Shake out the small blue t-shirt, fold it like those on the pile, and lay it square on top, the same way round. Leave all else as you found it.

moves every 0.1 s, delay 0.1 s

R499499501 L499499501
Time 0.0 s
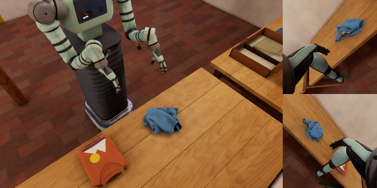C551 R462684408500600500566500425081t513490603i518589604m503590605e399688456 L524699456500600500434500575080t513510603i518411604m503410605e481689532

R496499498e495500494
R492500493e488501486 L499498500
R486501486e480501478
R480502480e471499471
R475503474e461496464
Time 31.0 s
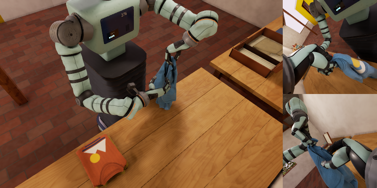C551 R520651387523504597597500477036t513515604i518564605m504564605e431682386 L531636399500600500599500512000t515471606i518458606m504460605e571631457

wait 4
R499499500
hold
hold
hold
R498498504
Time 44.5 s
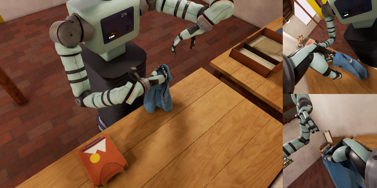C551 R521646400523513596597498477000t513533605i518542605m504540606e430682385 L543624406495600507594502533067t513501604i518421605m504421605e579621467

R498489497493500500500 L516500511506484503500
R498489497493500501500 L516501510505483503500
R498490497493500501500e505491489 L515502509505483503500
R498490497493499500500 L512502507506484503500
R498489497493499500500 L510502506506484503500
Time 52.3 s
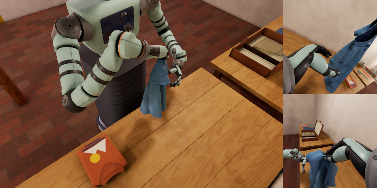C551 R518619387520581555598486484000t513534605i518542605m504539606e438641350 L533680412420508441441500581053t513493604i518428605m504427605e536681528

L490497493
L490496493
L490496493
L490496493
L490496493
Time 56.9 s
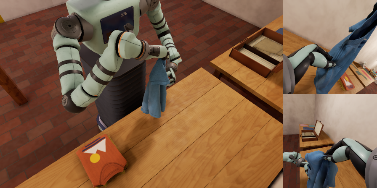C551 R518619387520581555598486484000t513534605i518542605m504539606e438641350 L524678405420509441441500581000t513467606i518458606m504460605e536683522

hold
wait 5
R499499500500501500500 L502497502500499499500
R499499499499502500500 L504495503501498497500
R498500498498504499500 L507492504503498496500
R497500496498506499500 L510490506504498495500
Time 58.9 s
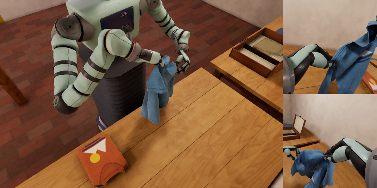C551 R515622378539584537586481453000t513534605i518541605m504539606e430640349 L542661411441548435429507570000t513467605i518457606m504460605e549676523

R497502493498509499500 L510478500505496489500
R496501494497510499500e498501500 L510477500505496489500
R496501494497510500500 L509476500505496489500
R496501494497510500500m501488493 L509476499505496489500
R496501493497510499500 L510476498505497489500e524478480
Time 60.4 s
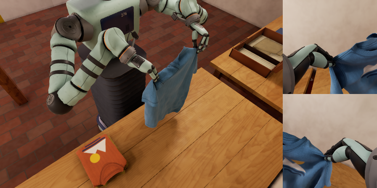C551 R512626366552585502553469421000t512534605i518541605m503538606e426638347 L559628407492585447427531561000t513467605i518457606m504460605e581639496

L499497501
R499498501
hold
hold
hold
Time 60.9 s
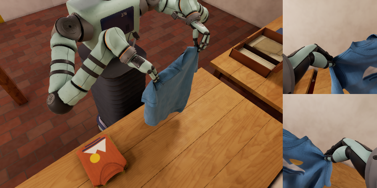C551 R512626365552585501552469420000t512534605i518541605m503538606e426637347 L559626407493585448427531561000t513467605i518457606m504460605e581637495

hold
hold
hold
hold
hold
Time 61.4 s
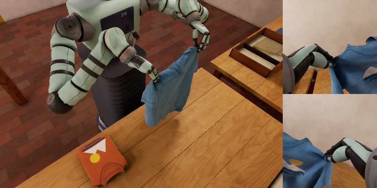C551 R512626365552585501552469420000t512534605i518541605m503538606e426637347 L559626407493585448427531561000t513467605i518457606m504460605e581637495

hold
hold
hold
hold
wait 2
R507484489 L510484491
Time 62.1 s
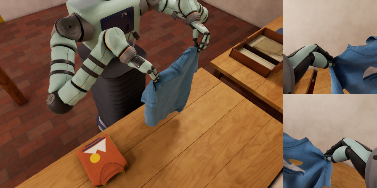C551 R512626365552585501552469420000t512534605i518541605m503538606e426637347 L559626407493585448427531561000t513467605i518457606m504460605e581637495

R516469476 L521469480
R523460469 L527460473
R522467472 L524467474
R500526499e494527507 L501526499e494525504
R477582526e466568518 L477581526e483565537
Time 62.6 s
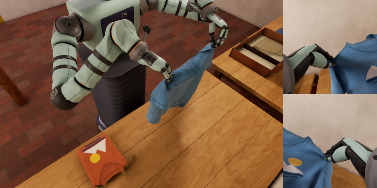C551 R521614353552586501552470420000t512534605i518541605m503538606e433628346 L570614396493585448427531561000t513467605i518457606m504460605e583629486

R477563527 L476563527e484551533
R491512511 L491512510
R514451484 L515450483
R529410466 L530409466
R521432474 L522431475e508450466
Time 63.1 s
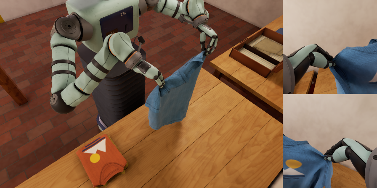C551 R519620356552585500552469420000t512534605i518541605m503538606e429640348 L567620399493585447427532561000t513467605i518457606m504460605e580640492

R503482495 L504482496e500490491
R482546521e479539507 L482547521e494537523
R468588537e460571518 L468588537e485567546
R476564529 L475564528e484550534
R494514508 L493513507t505464481
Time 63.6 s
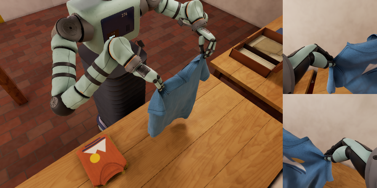C551 R515634360553585501552469420000t512534605i518541605m503538606e426643349 L564634403493585447427532561000t513467605i518457606m504460605e579642494

R517452480 L517452480
R530410464 L530410465
R520431475 L521430476e509449466
R502482497 L503481497i496524487e501490492
R481546522e479540507 L481546521499499499500e494538523
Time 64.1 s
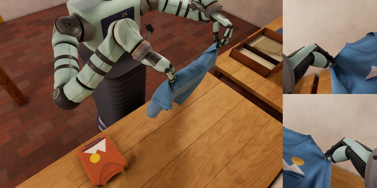C551 R524610351551586501552470420000t512534605i518541605m503538606e435627346 L572610394492585448427530561000t513466605i518457606m504459605e583627484

R468588536e460571518 L468588536e484568545
R476565528 L476565528e484551534
R492521510 L491521510
R504492496 L503492495
R508479490 L508479490
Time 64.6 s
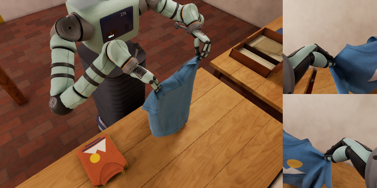C551 R514635361553585500551468420000t512534605i518541605m503538606e424647351 L563635404494585447427532560000t513466605i519457606m504459605e578647497

R507477491 L508476491
R505480494 L505480494
R501487498 L501488499
L499494501
hold
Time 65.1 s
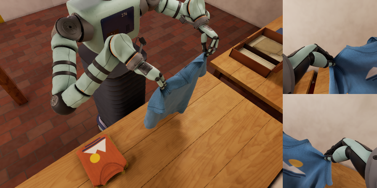C551 R518626357552585501552469420000t512534605i518541605m503538606e428640348 L566626400493585448427531560000t513466605i519457606m504459605e580639492

hold
hold
hold
hold
L499498502
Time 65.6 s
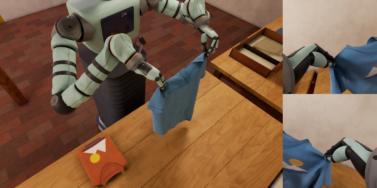C551 R518626357552585501552469420000t512534605i518541605m503538606e428640348 L566626400493585448427531560000t513466605i519457606m504459605e580639492

hold
hold
hold
hold
hold
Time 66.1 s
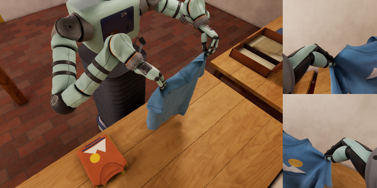C551 R518626357552585501552469420000t512534605i518541605m503538606e428640348 L566626400493585448427531560000t513466605i519457606m504459605e580639492

hold
hold
hold
hold
hold
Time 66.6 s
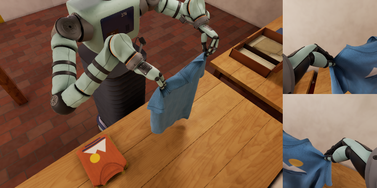C551 R518626357552585501552469420000t512534605i518541605m503538606e428640348 L566626400493585448427531560000t513466605i519457606m504459605e580639492

hold
hold
hold
hold
hold
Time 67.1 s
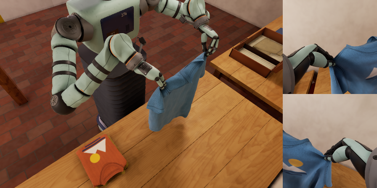C551 R518626357552585501552469420000t512534605i518541605m503538606e428640348 L566626400493585448427531560000t513466605i519457606m504459605e580639492

hold
hold
hold
hold
hold
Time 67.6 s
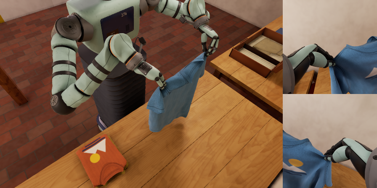C551 R518626357552585501552469420000t512534605i518541605m503538606e428640348 L566626400493585448427531560000t513466605i519457606m504459605e580639492

hold
hold
hold
hold
hold
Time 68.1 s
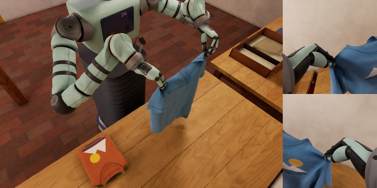C551 R518626357552585501552469420000t512534605i518541605m503538606e428640348 L566626400493585448427531560000t513466605i519457606m504459605e580639492

hold
hold
hold
hold
hold
R502499497499498500500 L502499497500501500500
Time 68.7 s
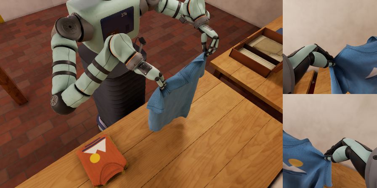C551 R518626357552585501552469420000t512534605i518541605m503538606e428640348 L566626400493585448427531560000t513466605i519457606m504459605e580639492

R505500493499497500500 L506500493500502499500
R509502488499496500500 L509502487500503498500
R512503483498495500500 L513503483500504498500
R515503479497494500500 L516503479500504497500
R517503477497493500500 L518503477500505497500
